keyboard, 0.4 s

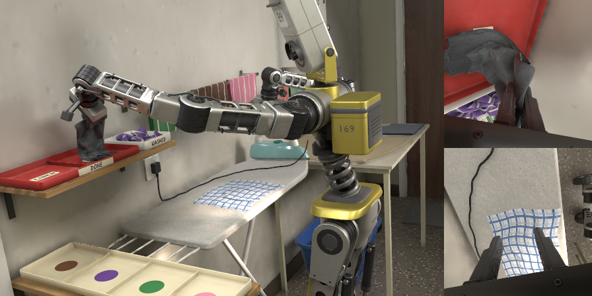R 132 411 1952, -17 98 11, 83 20 -52, 45. L -420 239 1459, -28 66 70, -62 -68 40, 8. Base. Camera 1513, -2 24 97, 99 10 0

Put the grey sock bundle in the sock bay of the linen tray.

L> a3 f8 w1 x1
